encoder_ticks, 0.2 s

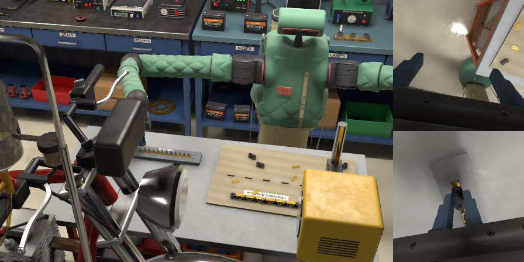R joints 101 90 -87 111 -85 103 -64, 575 -644 67, 0 0 -100, -100 9 0, 17. L joints 115 66 -83 106 109 -115 45, 647 425 279, 0 0 -100, 0 -100 0, 110. Torso joints 486. Base. Camera 2142 -201 1342, -79 -11 -60, -12 99 -1
3201,3077,1055,3310,1081,3219,1322,17,3357,2795,1103,3255,3293,740,2565,110,486,0,0,2048

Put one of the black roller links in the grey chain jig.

3190,3085,1053,3295,1073,3205,1285,0,3357,2795,1103,3255,3293,740,2564,110,486,0,0,2048
